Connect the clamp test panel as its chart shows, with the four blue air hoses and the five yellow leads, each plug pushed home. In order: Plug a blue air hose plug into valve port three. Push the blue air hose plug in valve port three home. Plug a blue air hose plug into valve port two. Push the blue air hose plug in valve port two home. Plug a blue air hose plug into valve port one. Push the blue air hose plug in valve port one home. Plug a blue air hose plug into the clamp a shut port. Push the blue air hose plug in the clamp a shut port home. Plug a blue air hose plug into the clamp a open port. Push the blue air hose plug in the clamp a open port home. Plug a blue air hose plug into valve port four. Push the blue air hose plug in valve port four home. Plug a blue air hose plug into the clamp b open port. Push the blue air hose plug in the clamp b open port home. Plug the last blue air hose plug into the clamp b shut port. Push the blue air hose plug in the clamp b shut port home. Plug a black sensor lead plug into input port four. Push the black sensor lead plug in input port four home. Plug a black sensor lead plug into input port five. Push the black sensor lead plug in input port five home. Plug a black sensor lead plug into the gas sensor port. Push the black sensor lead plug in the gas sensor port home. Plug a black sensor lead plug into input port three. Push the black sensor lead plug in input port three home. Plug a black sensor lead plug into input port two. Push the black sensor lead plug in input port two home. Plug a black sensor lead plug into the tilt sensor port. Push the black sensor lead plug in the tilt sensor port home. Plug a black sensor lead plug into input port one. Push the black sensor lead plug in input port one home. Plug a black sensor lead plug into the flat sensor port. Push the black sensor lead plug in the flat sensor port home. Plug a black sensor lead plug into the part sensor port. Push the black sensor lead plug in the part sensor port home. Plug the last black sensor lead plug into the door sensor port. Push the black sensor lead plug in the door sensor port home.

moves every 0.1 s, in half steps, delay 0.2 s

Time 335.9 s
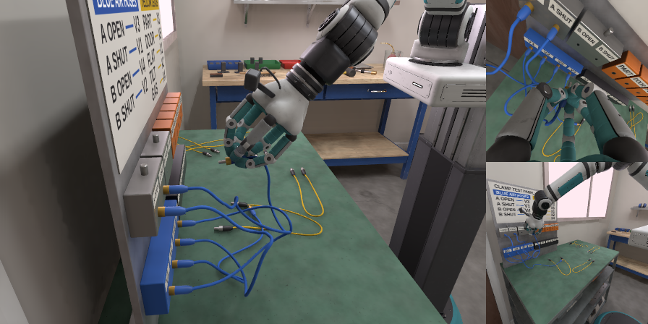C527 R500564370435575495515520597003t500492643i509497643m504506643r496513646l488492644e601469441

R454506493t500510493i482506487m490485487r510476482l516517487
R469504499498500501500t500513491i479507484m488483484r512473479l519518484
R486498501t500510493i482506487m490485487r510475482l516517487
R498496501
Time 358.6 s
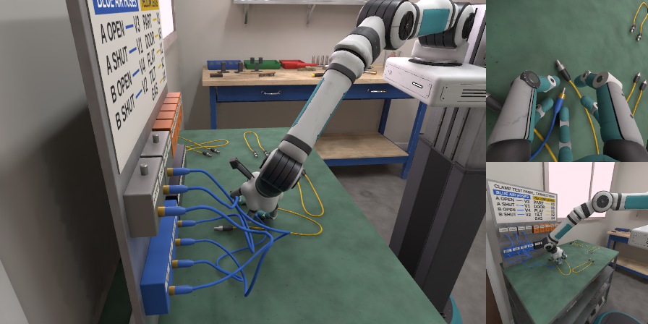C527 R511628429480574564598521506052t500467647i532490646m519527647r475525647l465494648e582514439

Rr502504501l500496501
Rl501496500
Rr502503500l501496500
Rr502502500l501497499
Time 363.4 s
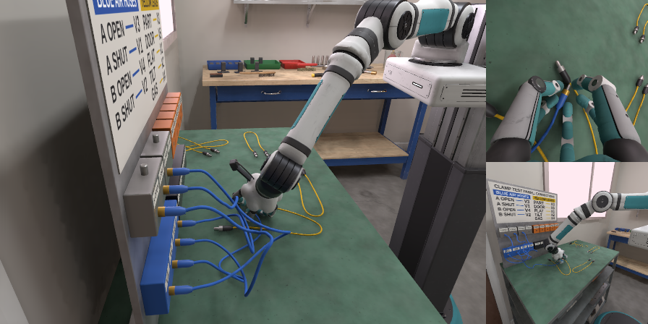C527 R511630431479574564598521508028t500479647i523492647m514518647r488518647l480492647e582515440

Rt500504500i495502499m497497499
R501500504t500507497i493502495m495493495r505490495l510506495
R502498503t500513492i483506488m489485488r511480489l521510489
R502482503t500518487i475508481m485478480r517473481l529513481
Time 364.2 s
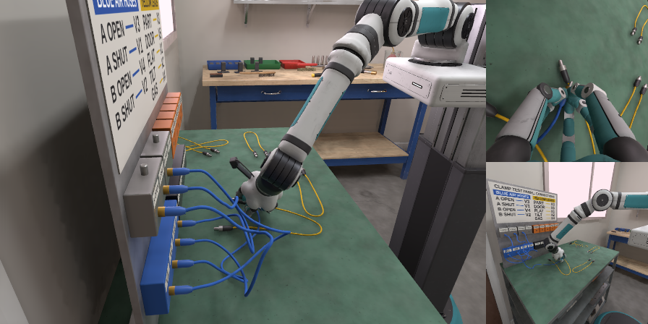C527 R511627431479574564598521508003t500492643i509497644m504506643r496513645l489492645e582511440

Rt500500501i497501499m499498499r501492497l505507497
Rt500500499
Rt500502499i496502498r502490496l507507496
Rt500504498i493503497m497496498r503489495l509507495
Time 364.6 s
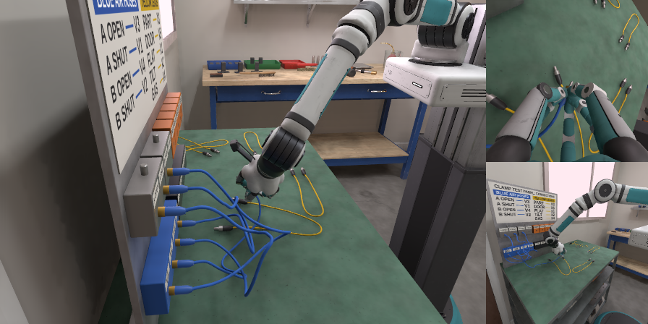C527 R511617431479574563598521508005t500491645i510496644m504506644r495514646l488492646e583502441

Rt500505498i492503496m497495497r504488494l510508494
R502510503t500505497i491503495m496494496r505487493l511508493
R502530503500498500500t500506497i490504494m495493495r505485492l513509492
R502544503t500507496i489504493m495492494r506484491l514509491
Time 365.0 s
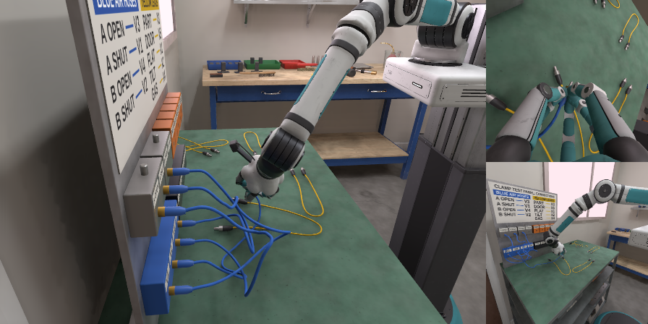C527 R511617431479574564598521508006t500490645i511496645m504506644r495514647l488492647e583503441

R502544503i488504492m494491493r507484490l515509490
R501538502498500501500t500497502i501500501m503504503r498496500l501504500
R501528502
R503516500t500493502i505499501m506508503r495499500l496504500
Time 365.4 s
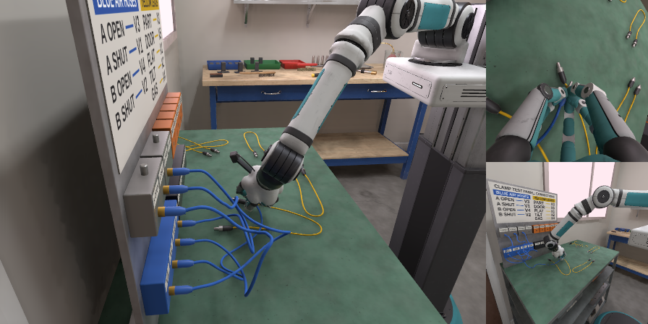C527 R511626431479574564598520508004t500491645i510496645m504506644r495514646l488492646e582510440

R503502500t500491500i507498500m507509501r493500498l493504499
R502490503t500489500i509497500m508510501r490503498l489503498
R504482505t500488500i511496501m508510501r488507498l486502498
R502482503t500488501i512496501m507510501r487510498l484500498
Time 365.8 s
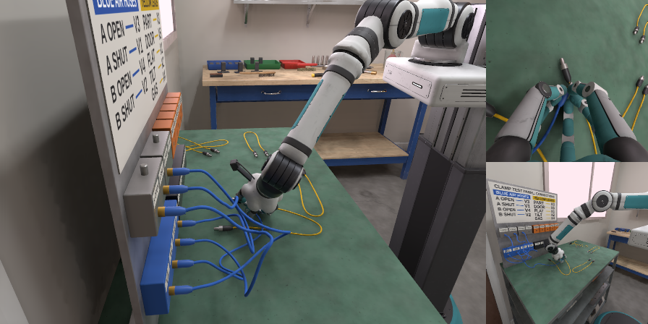C527 R511630431479574563597521508016t500485647i514495646m508512646r492516648l484492647e582514440

R502488503t500489500i511496500m507509500r488512498l484497498
Rr496507500l493496500
R501500502r502503502l500497502
R501502502m501502500r504499502l504498502
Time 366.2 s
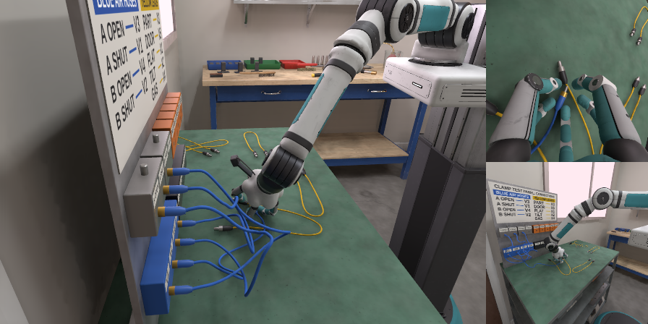C527 R511627431479574563597521508044t500470647i527491647m517523647r478525645l468493645e582511440

R502504503i501500500r504498501
hold
hold
Rl501500500
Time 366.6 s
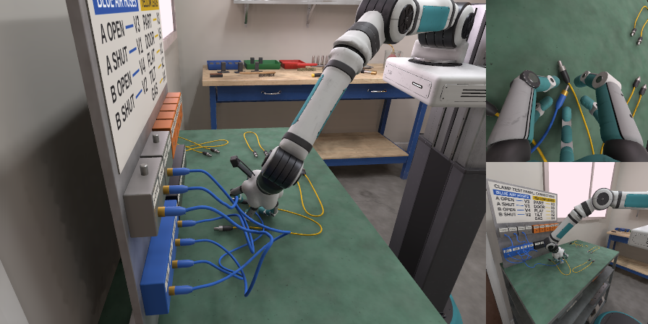C527 R511628431479574563597521508051t500467646i531490647m519526647r479527647l467490647e582512440

hold
hold
hold
R502500503500502500500
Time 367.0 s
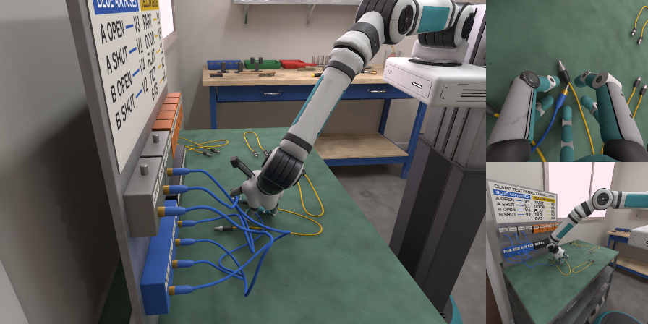C527 R511628431479574563597521508050t500467646i531490647m519527647r481526646l468490647e582512440

R502502506
R502502506500502500500
R502502503t500501500i498501500m499498500r501499500l502501500
R502506503t500505500i495502500m497496500r503496500l505502500
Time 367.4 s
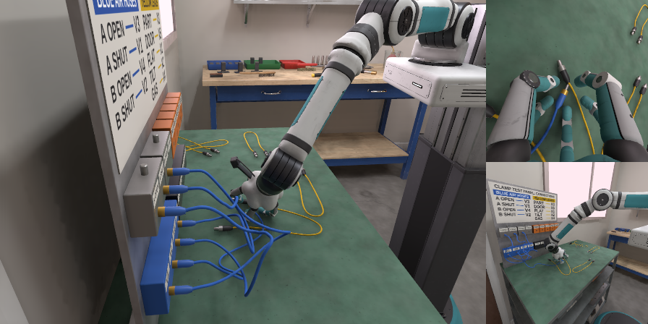C527 R511629432479574564598521507050t500467646i531490647m519527647r481526646l469490647e582512440

R501508504t500508500i492503500m495493500r504494500l507503500
R501510504t500511500i490503500m494491500r505491500l509504500
R501510504t500511500i489503500m493490500r505491501l510504501
R502508503t500511500i488504500m493490500r505491501l510504501
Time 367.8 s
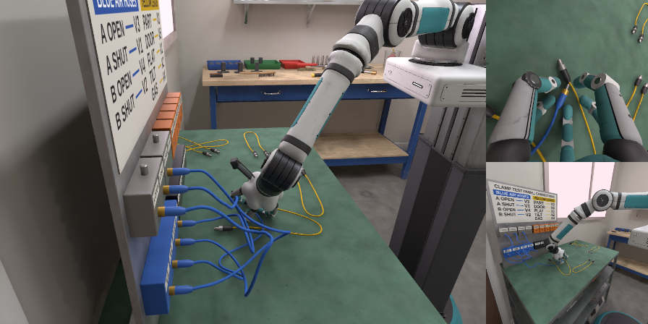C527 R511629432480575563598521507044t500469646i529491647m518524647r484524646l473490646e582513440

R504506505t500507500i493502499m496495499r502495500l505503500
Rt500508496i489504494m493490494r504490495l509505494
R502502506t500516491i477507485m485480485r512479486l522511485
Rt500523484i469510475m480473475r518471475l532515474
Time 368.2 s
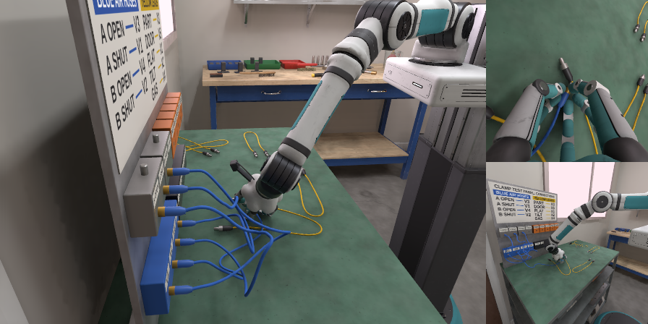C527 R511631431480575563598521507018t500484647i516495647m510513647r492516647l485492647e582515440

R501494502t500521485i472510476m482476476r517470473l531515474
R501478502t500516489i478508483m487481482r513474479l525514480
R501460502t500514490i479507484m487482483r513475480l524513481
R501438502t500515490i478508483m487481482r513474479l525514480
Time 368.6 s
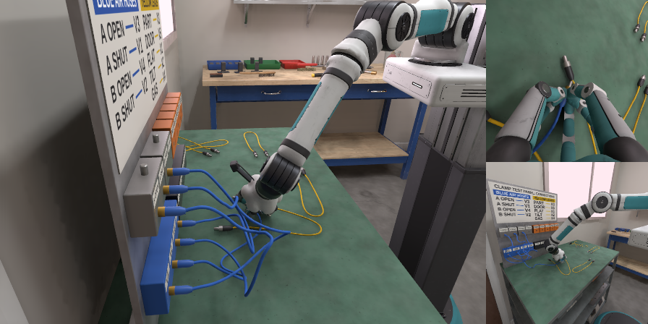C527 R511631432480574564598521507004t500491643i508497642m504506642r496513645l490492644e582515440

R501428502
R501450502t500512492i482506487m490485487r510478484l520512484
R502482503t500508495i487504492m493489492r507483489l515510489
Rt500504498i493503496m496493496r504487493l510508494
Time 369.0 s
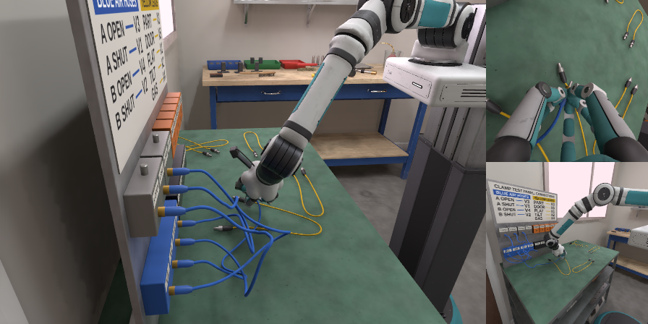C527 R511622432479574564598521507004t500491643i508497642m504506642r496513645l490492644e582504441

Rt500500501i498501499m500498499r500492496l504506497
Rt500499500i499501500m500499500r500493497l503506498
Rt500501499i498501499m499498499r501492497l505506497
Rt500503498i496502498m498497498r502490496l507506496
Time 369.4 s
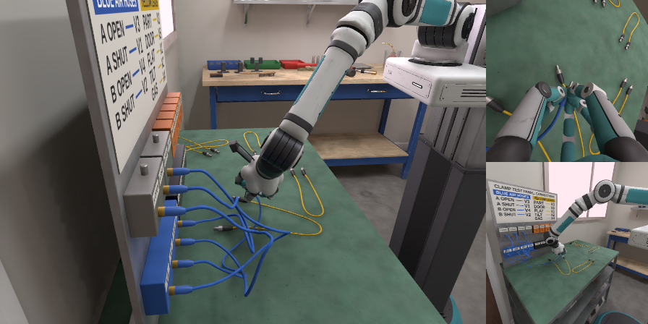C527 R511618432480574564598521507006t500490644i509497643m504507643r495514645l489492645e582503441

Rt500504498i494503497m497495497r503489495l508507495
Rt500505498i493503496r504488494l509507495
Rt500506497i492503495m496494496r504487493l510508494
Ri491503495m496493495r505486492l511508493
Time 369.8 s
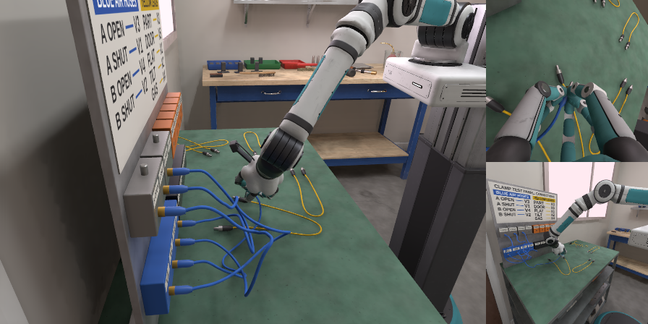C527 R511618432480574564598521507008t500488645i510496644m505507644r495515646l488492646e582503441

Rt500507496i490504494m495492494r505485491l513508492
R503492500500498500500t500508496i489504493m494491494r506484491l514509491
R507472492499488498500t500507496i490504494m495492495r505485492l513508492
R511452481496478495500t500502499i496502498m499497499r502490496l507506496
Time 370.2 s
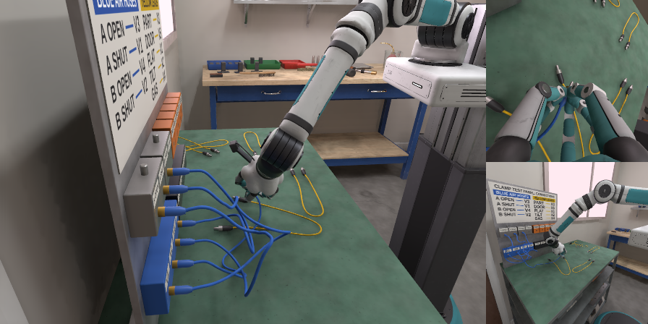C527 R511618432480574564598521507007t500489645i509496644m504507643r495515646l488492646e582503441

R512438473495468494500t500501499i498501499m500498499r501491497l505506497
R512434470497462492500i497501498
R511436469497460492500t500503498i495502497m498496497r502489495l507506495
R509440470495460494500t500505498i494503497m497495497r503488494l508507495
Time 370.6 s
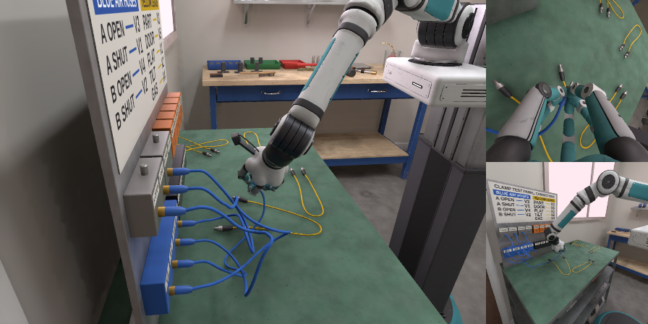C527 R512611429474576560597518518007t500489645i509496644m504507644r495515646l488492646e586492441

R505444468496460495500t500505497i493503496m496494496r504487493l510507494
R503448468496460495500t500506497i492503495m496493496r504486493l511508493
R503450465496460495500t500507496i490504494m495493495r505485492l512508492
R502450463496460498500t500507496i489504493m495492494r506485491l513508491
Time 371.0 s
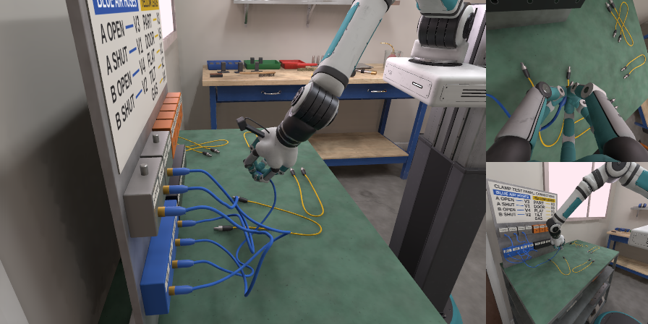C527 R513597420460579546586515549007t500489645i510496644m504507644r495515646l488492646e592477443

R500450462497458500500t500505498i493503496m497495497r504487494l510507494
R498448461497458500500t500502499i497502498m499498499r501491496l506506497
R496450460498460501500
R494452459497460502500t500503498i495502497m498497498r502490495l507506495
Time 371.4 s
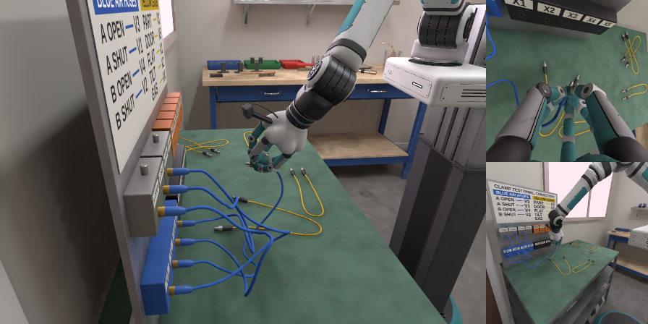C527 R513586411450581530567514573006t500489645i509496644m504506644r495514646l489492646e598466446

R491452456497460505500t500504497i494503496m498495497r503488494l509507494
R488450456498460507500t500505498i492503496m497494497r504487494l510507494
R484452454498462507500t500506497i491503495m496494496r505486493l511508493
R480456452498468507500t500507497i490504495m496493495r505486492l512508493
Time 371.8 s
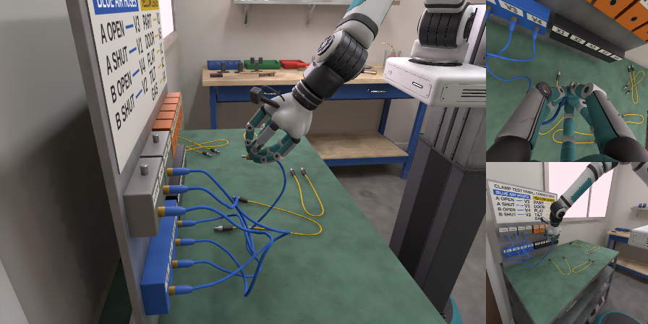C527 R511576401441580512541516590007t500489645i510496645m504507644r495515647l488492646e602459449

R472462451498478507500t500508496i489504494m495492494r506485491l513509492
R465470449497486505500t500507496i490504494r505485492l512508492
R454480455t500502499i496502498m499497499r502490496l506506496
R446488464498498501500
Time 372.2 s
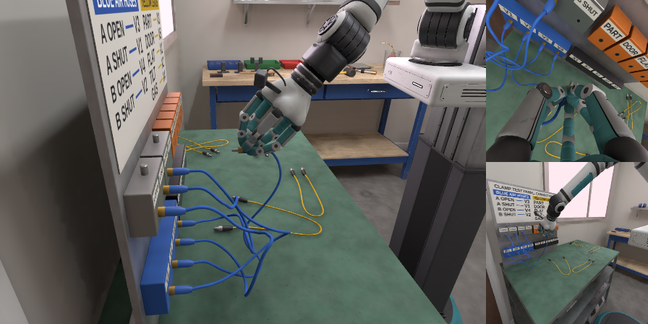C527 R506567390436577497518519597006t500490645i509496645m504506644r495514647l488492646e604458450

R441496473t500503498i495502497l507506495
R441502480t500504498i493503496m498495497r503488494l509507495
R449504487t500505497i492503495m497494496r504487493l510507494
R461504492t500506496i491503494m496493495r505486492l511508493
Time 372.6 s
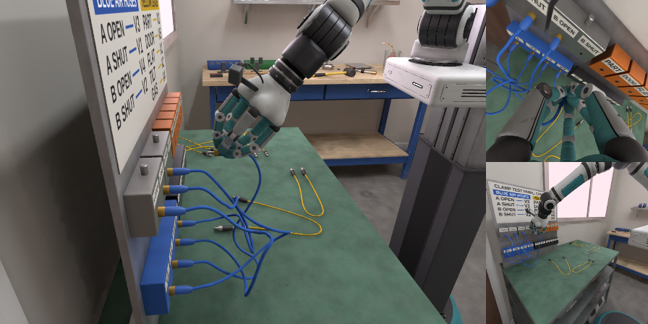C527 R494564381436577494515520597007t500489646i510496645m504507645r494515647l488492646e598466446

R478500497t500507496i490504494r505485492l512508492
R493498501t500507496i489504493m495492494r506485491l513508492
Rt500505498i492503496m497495497r504487494l510507494
Rt500503499i495502498m499497499r502490496l507506496
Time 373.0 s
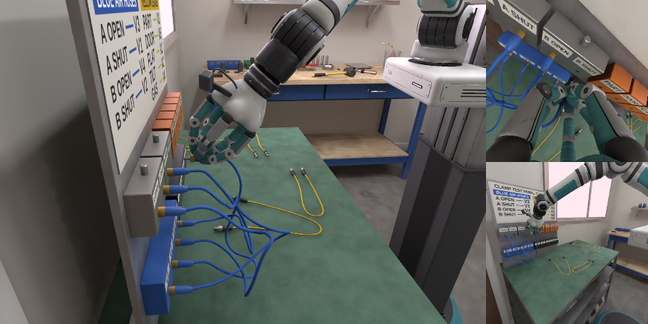C527 R485566378436577494515520597006t500490645i509496645m504506644r495514647l488492646e593474445

hold
Rt500499501i502500501m503503502r499495499l501504500
Rt500499501m503503502r499494499l501505500
Rr499493499
